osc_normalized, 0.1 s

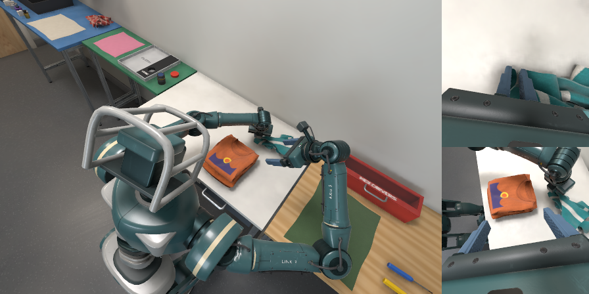R 426 -181 1071, 9 67 -74, 100 -4 8, 100. L 657 -8 818, 35 11 -93, 44 -89 6, 15. Base. Camera -98 -273 1690, 51 33 -80, 64 -77 9

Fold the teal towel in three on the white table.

[0.000, 0.000, 0.000, 0.000, 0.000, 0.000, -0.82, 0.004, 0.005, -0.006, 0.000, 0.000, 0.000, 0.83, 0.000, 0.000, 0.000]
